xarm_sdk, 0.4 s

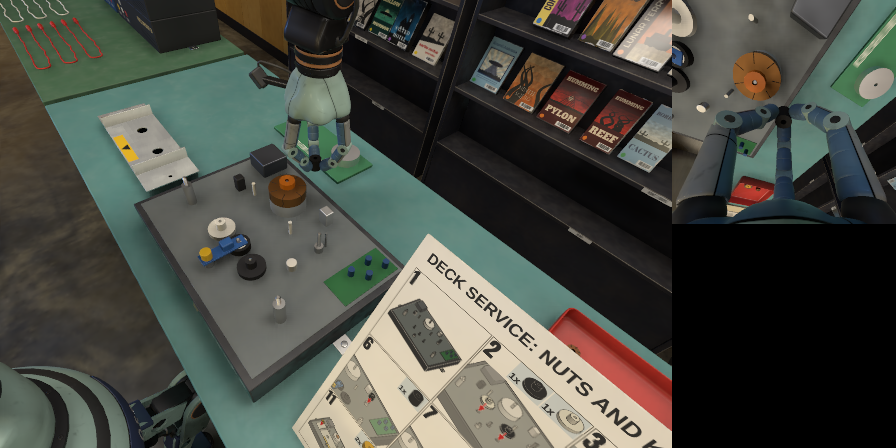R 445 50 935, 0 1 -100, 100 -8 0, 14, tips 0 -15 146, 13 8 146, -13 8 146. Base. Camera 138 -286 1295, 49 45 -75, 72 -69 6
arm.set_servo_cartesian([444.7, 50.4, 934.7, -180.0, -0.4, 85.4])
arm.set_gripper_position(86)
arm.move_thumb(0.0, -15.4, 146.1)
arm.move_index(13.1, 7.8, 146.3)
arm.move_middle(-12.8, 7.6, 146.3)
base.move(0.0, 0.0, 0.0)

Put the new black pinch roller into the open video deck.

arm.set_servo_cartesian([413.6, 12.3, 934.8, -179.9, -0.2, 85.4])
arm.set_gripper_position(1)
arm.move_thumb(0.0, -11.6, 144.3)
arm.move_index(9.2, 5.7, 144.4)
arm.move_middle(-8.5, 4.3, 144.0)
base.move(-0.1, -0.1, 0.0)
